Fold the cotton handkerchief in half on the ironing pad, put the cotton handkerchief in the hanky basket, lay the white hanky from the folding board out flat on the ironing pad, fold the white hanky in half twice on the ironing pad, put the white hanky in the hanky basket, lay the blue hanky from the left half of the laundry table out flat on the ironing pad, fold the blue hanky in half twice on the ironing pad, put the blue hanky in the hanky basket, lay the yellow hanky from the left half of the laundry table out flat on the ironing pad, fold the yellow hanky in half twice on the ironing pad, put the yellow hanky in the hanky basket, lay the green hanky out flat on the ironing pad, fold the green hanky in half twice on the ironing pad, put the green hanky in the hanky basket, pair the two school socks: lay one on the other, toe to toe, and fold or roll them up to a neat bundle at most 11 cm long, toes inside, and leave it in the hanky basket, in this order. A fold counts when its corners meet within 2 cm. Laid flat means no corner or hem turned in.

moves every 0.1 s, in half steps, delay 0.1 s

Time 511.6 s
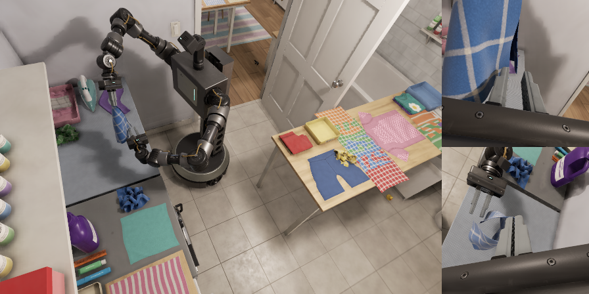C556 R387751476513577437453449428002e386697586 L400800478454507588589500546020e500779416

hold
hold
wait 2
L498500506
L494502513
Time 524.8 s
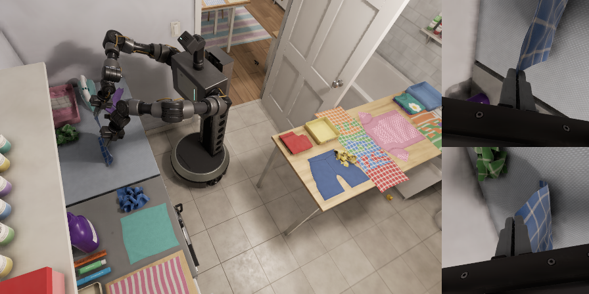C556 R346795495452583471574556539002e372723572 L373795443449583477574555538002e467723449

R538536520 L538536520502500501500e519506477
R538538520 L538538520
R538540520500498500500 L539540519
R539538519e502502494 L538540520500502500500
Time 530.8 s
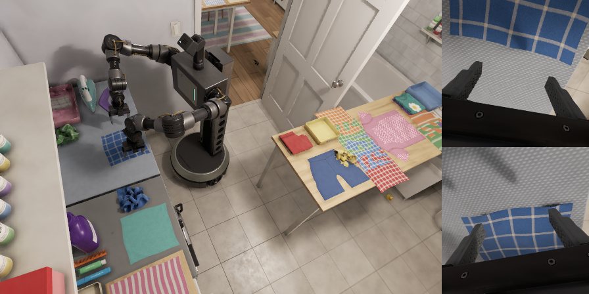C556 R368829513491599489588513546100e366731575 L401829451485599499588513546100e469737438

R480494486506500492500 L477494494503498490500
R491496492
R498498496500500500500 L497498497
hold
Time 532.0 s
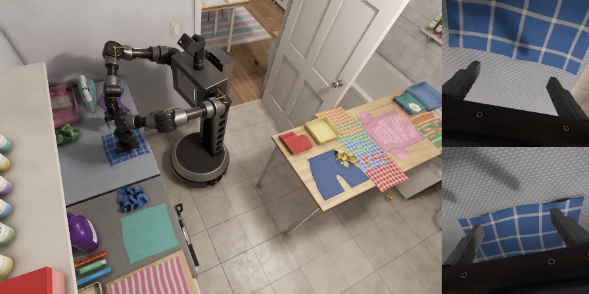C556 R366835507498600496589503546100e368737565 L394835453496600501589503546100e456744450

R507536485505500497500 L488536521499500494500
R509536486505502497500 L488536518499500494500
R505536491e507524475 L493536512
R502536494502500501500 L497534507
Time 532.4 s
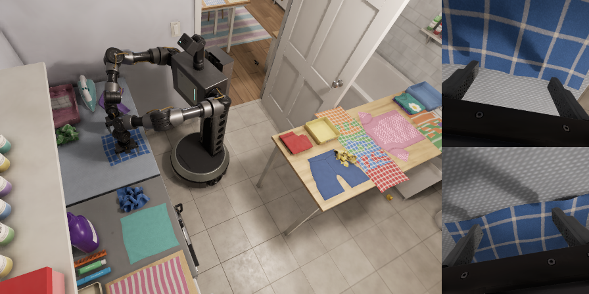C556 R367843505501600500589500545104e370743559 L392843457500600500589500546104e450750456

R500526497 L499526502e493514505
R503516500e496520499 L500518500e495506506
R502508501
hold
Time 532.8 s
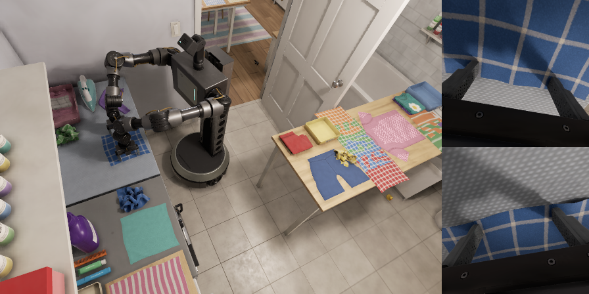C556 R368847504500600500589500546104e369746558 L392847457500600500589500546104e450752456

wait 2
R500504500500500500495 L500504500500500500495
hold
R500504500500500500495 L500504500500502500495
R500504500500500500497 L500504500500502500495
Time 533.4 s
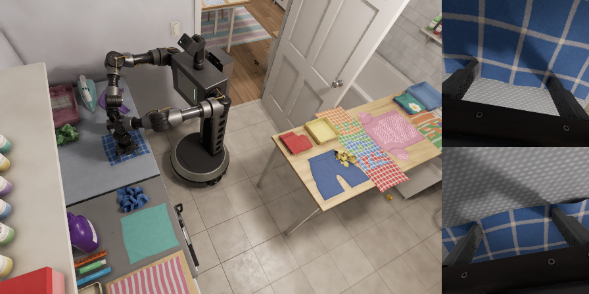C556 R368847504500600500589500546100e369746558 L392847457500600500589500546102e450752456

L498504499500500500500
hold
hold
hold
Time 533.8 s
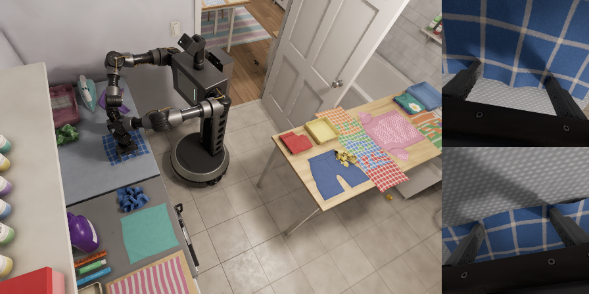C556 R368847504500600500589500546097e369746559 L392847457500600500589500546097e449752456

R500504500500500500495 L500504500500500500495
hold
R498504499500500500497 L500504500500500500497
hold
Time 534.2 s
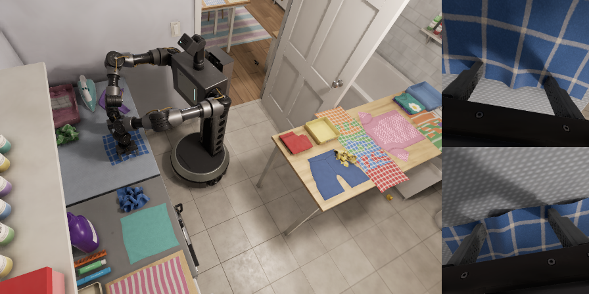C556 R368847504500600500589500546089e369746559 L392847457500600500589500546089e450752456

hold
hold
R500504500500500500495 L498504499500500500495
hold
R500504500500500500497 L500504500500500500497
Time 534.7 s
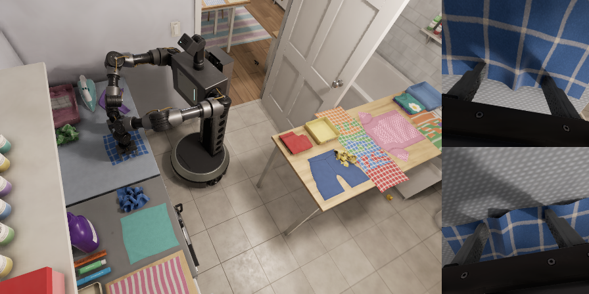C556 R368847504500600500589500546084e369746559 L392847457500600500589500546084e449752456

hold
hold
hold
R499504502500500500495 L498504499500500500495
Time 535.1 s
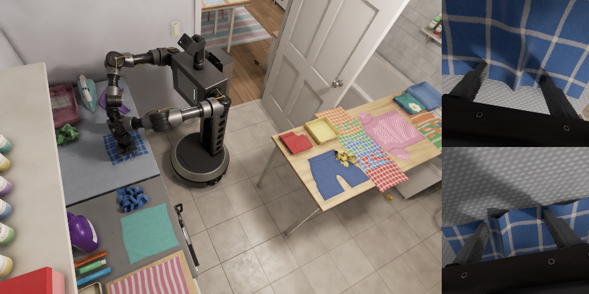C556 R368847504500600500589500546082e369746559 L392847457500600500589500546081e450752456

hold
R500504500500500500497
hold
R498504499500500500495 L500504500500500500495
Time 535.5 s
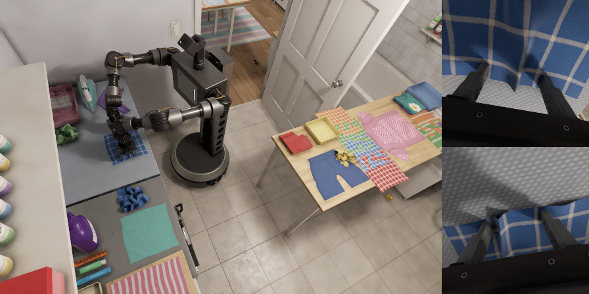C556 R368847504500600500589500546074e369746559 L392847457500600500589500546076e449752456

hold
L500504500500500500497
hold
hold
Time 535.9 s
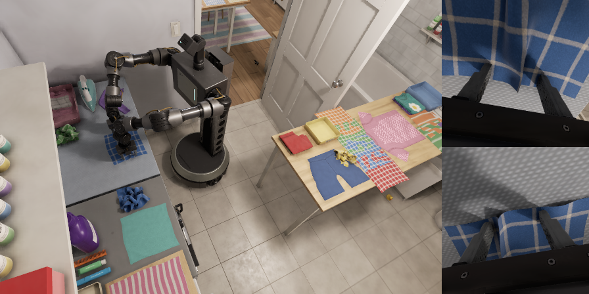C556 R368847504500600500589500546069e369746559 L392847457500600500589500546068e450752456

hold
R500504500500500500495 L498504499500500500495
hold
R500504500500500500495 L498504499500500500497
R500504500500500500497
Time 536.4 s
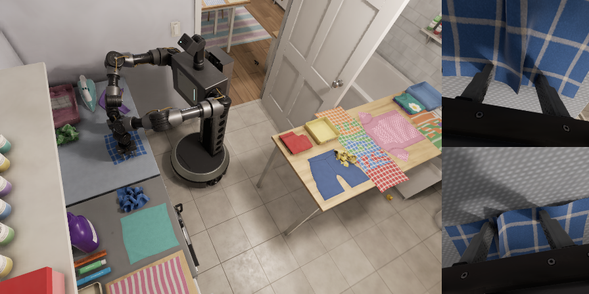C556 R368847504500600500589500546064e369746559 L392847457500600500589500546063e449752456

hold
hold
R500504500500500500495 L500504500500502500495
hold
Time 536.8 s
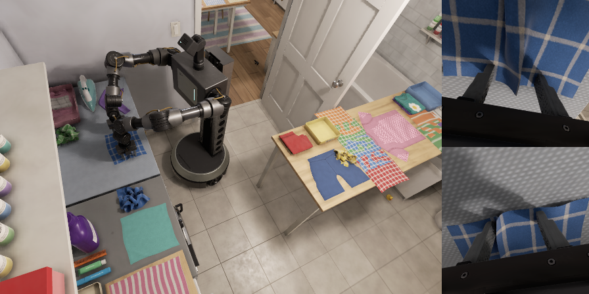C556 R368847504500600500589500546061e369746559 L392847457500600500589500546061e449752456

R498504499500500500497 L500504500500500500497
hold
hold
hold
hold
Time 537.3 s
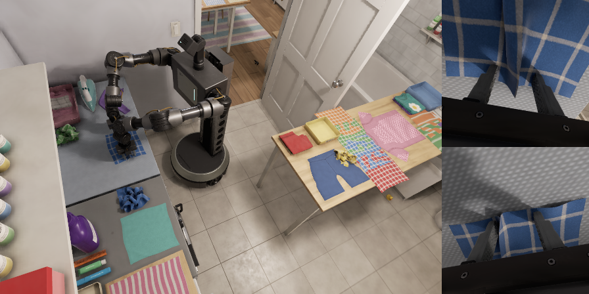C556 R368847504500600500589500546053e369747559 L392847457500600500589500546053e450752456

hold
R500504500500500500495 L498504499500500500495
hold
R500504500500500500495
hold
R500504500500500500497
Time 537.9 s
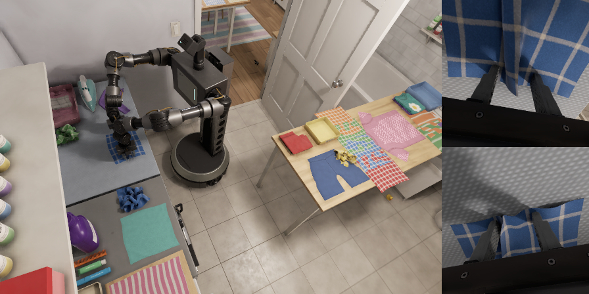C556 R368847504500600500589500546049e369746559 L391847457500600500589500546048e449752456

hold
R500504500500500500495 L500504500500500500495
hold
L500504500500500500495
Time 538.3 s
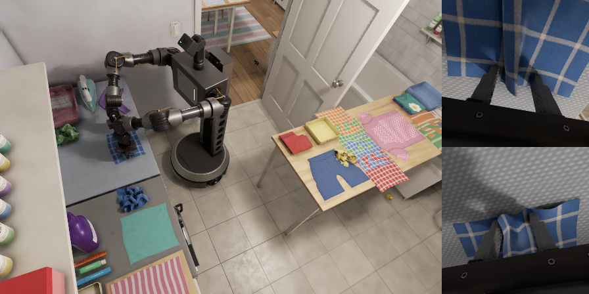C556 R368847504500600499589500546041e369746559 L392847457500600500589500546047e450752456

L498504499500500500497
hold
hold
R497504500500500500495 L500504500500500500495
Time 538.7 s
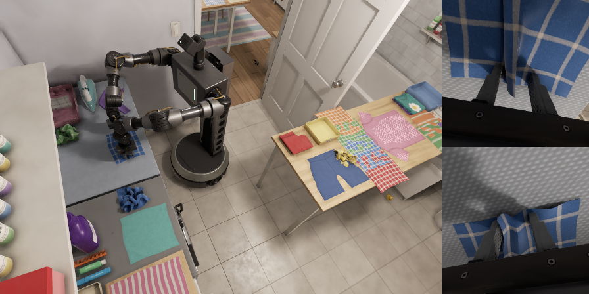C556 R368847504500600499589500546041e369746559 L392847457500600500589500546040e449752456

hold
R500504500500500500495 L500504500500500500497
R500504500502500501497
hold
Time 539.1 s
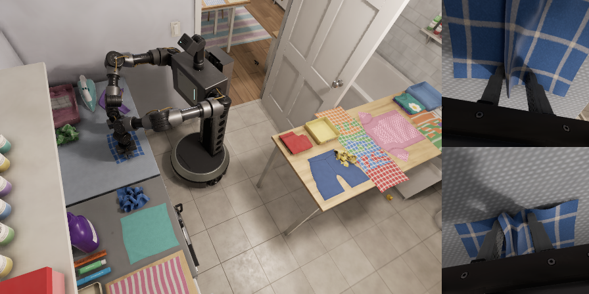C556 R368847504500600499589500546033e369746559 L392847458500600500589500546032e450752456

hold
hold
R500504500500500500495 L498504499500500500495
hold
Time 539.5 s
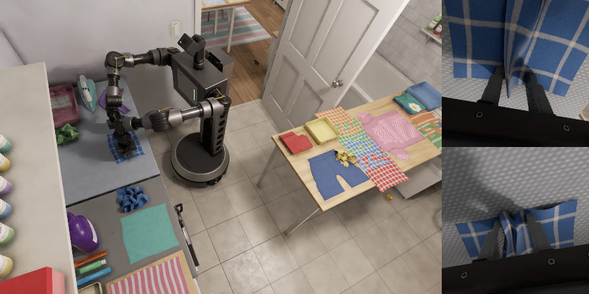C556 R368847504500600500589500546033e370746558 L392847458500600500589500546032e450752456

R500504500500500500497
hold
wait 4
R498504499500500500504
hold
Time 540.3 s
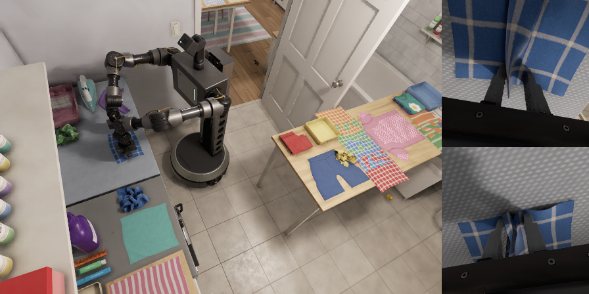C556 R368847504500600500589500546026e369746558 L391847457500600500589500546027e449752456

hold
R500504500500500500497
hold
hold
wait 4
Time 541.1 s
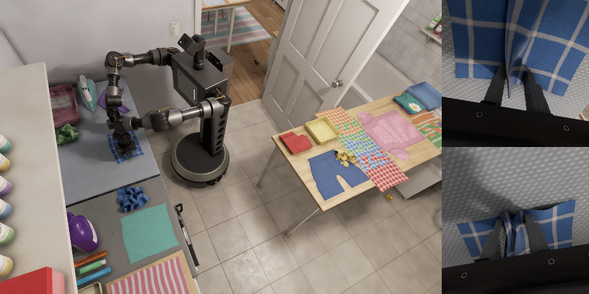C556 R368847504500600500589500546030e369746558 L391847457500600500589500546027e449752456

hold
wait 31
R500504500501500498495 L500504500500500500495
hold
R499504502500500500495 L498504499500500500495
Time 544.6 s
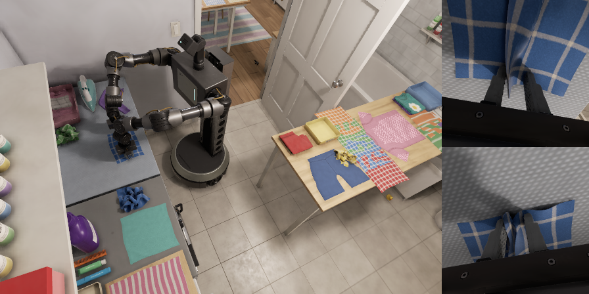C556 R368847504500600500589500546027e369747558 L392847458500600500589500546027e450752456

R499504502500500500497 L500504500500500500504
L500504500500500500507
hold
hold
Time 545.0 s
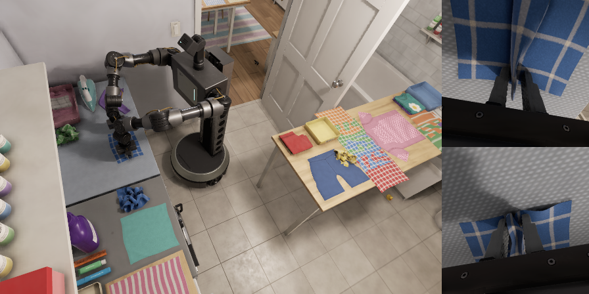C556 R367847504500600500589500546020e369747559 L392847458500600500589500546020e450752456

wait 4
R500504500500500500495 L498504499500502500495
hold
R500504500500500500495 L500504500500500500495
R500504500500500500504 L500504500500500500497
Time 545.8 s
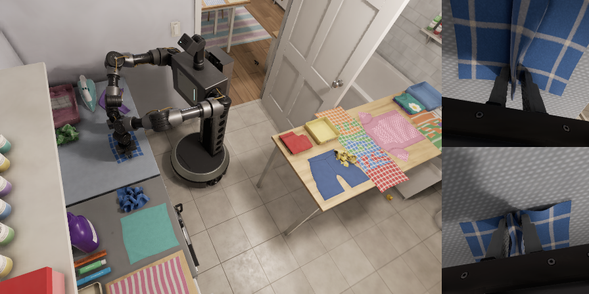C556 R368847504500600500589500546019e369747559 L391847457500600500589500545015e449752456

hold
hold
hold
hold
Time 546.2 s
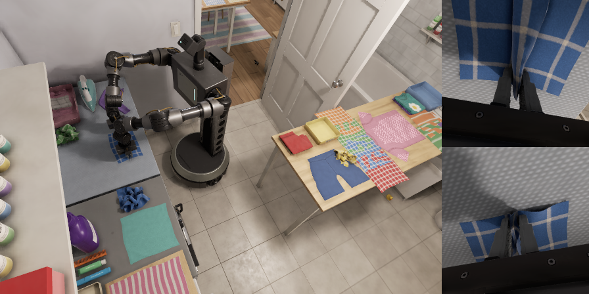C556 R368847504500600500589500546013e369747559 L392847458500600500589500545013e450752456

R500504500500500500496 L498504499500500500496
hold
R500504500500500500497 L500504500500500500497
hold
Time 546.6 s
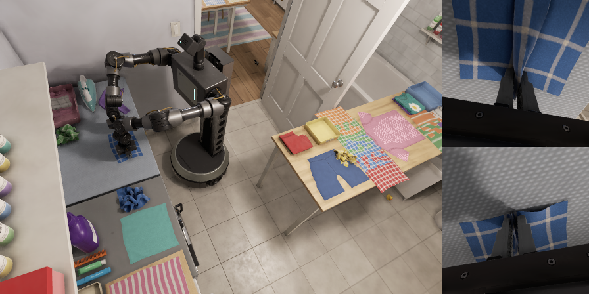C556 R368847504500600499589500546003e369747559 L391847457500600500589500546002e450752456

R500504500501500498505 L500504500500500500506
hold
hold
hold
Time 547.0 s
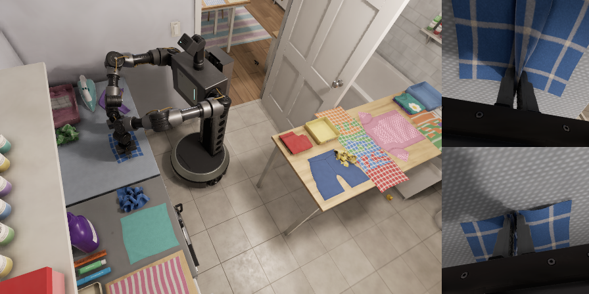C556 R368847504500600500589500546006e369747559 L391847457500600500589500546007e450752456

R500504500500500500497 L500504500500500500497
hold
hold
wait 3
R500490500 L500490500
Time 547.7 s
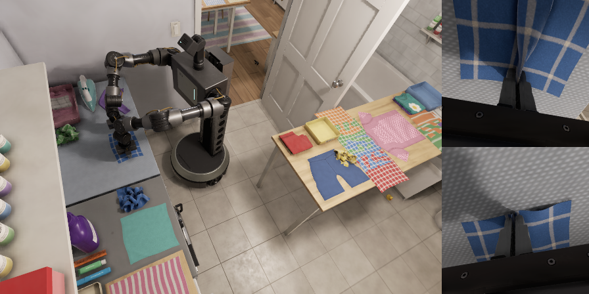C556 R368847504500600500589500546003e369747559 L391847457499600500589500546002e450752456

R500476500 L500476500
R500460500 L500458500
R502448501 L501448498
R501444498500500503500 L500444497499500502500
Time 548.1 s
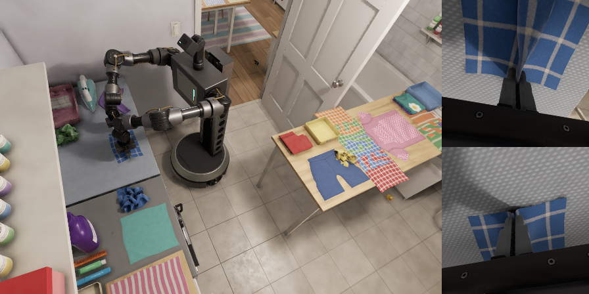C556 R367841504500600500589500546003e370744560 L391841457500600500589500546002e450749456

R497444495499502504500 L496444492497502503500
R495446491497502507500e512458504 L494444488496502505500
R494446488495502509500e513456506 L493446487497502507500
R497450482495502509500 L491450480495502509500
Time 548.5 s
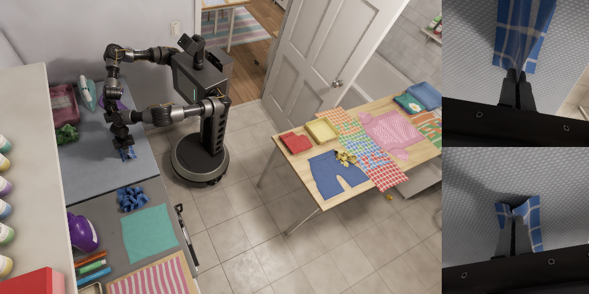C556 R367830503496600498589504545003e371736561 L390829456497600498589504545002e452741456

R497458475495504509500 L490460471494504511500
R495474462495504509500 L487476456496504512500
R495492452497506510500 L486492447497506510500
R494502447497506510500 L485500442495506509500
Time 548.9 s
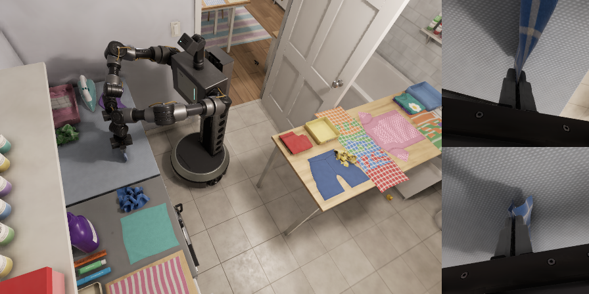C556 R366822497490599495590511542003e375730559 L388822449489599495590512542002e456736453

R495502449495506509500 L486502445495506509500
R495502455495506509500 L486502450497506507500
R496502461495506509500 L488502457497506507500
R498502467 L489502466
